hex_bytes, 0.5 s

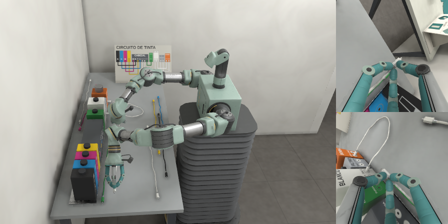R -251 1079 1479, -6 77 64, 7 64 -76, 11, tips 0 -22 147, 9 -2 145, -8 -2 145. L -202 1078 966, 6 77 -64, 7 -64 -76, 9, tips 0 20 147, 8 -1 144, -9 -1 144. Base. Camera 1181, 3 56 83, 100 -4 0

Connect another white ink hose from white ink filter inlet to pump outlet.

7FE8037FD800800800F388008008008008008008008008008018038028007FF7FFFFF8008008008008008008008008007FF592805
